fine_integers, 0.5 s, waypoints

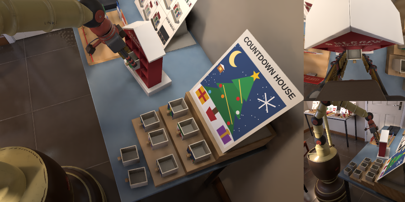R 604 284 937, 37 7 -93, 20 -98 0, 51. Base. Camera 474 -325 1639, 18 48 -86, 94 -35 0
60400,28356,93704,-30352,-2995,-5891,5102,0,0,0

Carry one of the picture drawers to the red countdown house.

60442,28362,93625,-30363,-2997,-5882,6118,2,-1,0
